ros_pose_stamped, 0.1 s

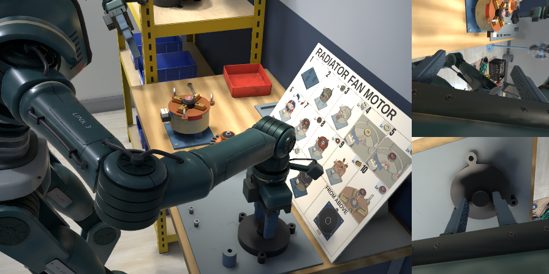R 440 -376 47, 0 0 -100, -1 -100 0, 41. L 290 246 178, 19 -79 -59, -24 -62 75, 110. Base. Camera 139 -965 711, 24 78 -57, 96 -29 1
right_pose: {position: {x: 0.4403, y: -0.3764, z: 0.0468}, orientation: {x: 1.000, y: -0.007, z: 0.002, w: 0.001}}
right_gripper: {position: 0.0406}
left_pose: {position: {x: 0.2896, y: 0.2465, z: 0.1783}, orientation: {x: 0.889, y: -0.066, z: 0.138, w: 0.432}}
left_gripper: {position: 0.1100}
base: {forward: 0.0000, left: 0.0000, turn_left: 0.000}

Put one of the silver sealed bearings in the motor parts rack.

right_pose: {position: {x: 0.4389, y: -0.3668, z: 0.0754}, orientation: {x: 1.000, y: -0.007, z: 0.002, w: 0.002}}
left_pose: {position: {x: 0.2894, y: 0.2466, z: 0.1783}, orientation: {x: 0.889, y: -0.066, z: 0.138, w: 0.432}}
base: {forward: -0.0001, left: 0.0001, turn_left: 0.000}
